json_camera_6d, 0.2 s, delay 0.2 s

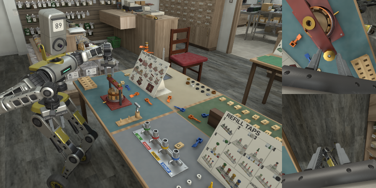R -418 164 1022, 0 88 48, -82 27 -51, 38. L -245 -150 1581, 1 88 48, -97 -11 21, 41. Base. Camera 817, 0 -88 -48
{"right": {"position": [-0.418, 0.164, 1.022], "rotation": [0.575, 0.390, -0.719, -0.818, 0.273, -0.506], "gripper": 0.038}, "left": {"position": [-0.245, -0.150, 1.581], "rotation": [-0.236, 0.467, -0.852, -0.972, -0.108, 0.210], "gripper": 0.041}, "base": [0.000, 0.000, 0.000]}

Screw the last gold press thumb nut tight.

{"right": {"position": [-0.418, 0.164, 1.022], "rotation": [0.575, 0.390, -0.719, -0.818, 0.273, -0.506], "gripper": 0.038}, "left": {"position": [-0.245, -0.150, 1.581], "rotation": [-0.237, 0.468, -0.851, -0.972, -0.114, 0.208], "gripper": 0.036}, "base": [0.000, 0.000, 0.000]}
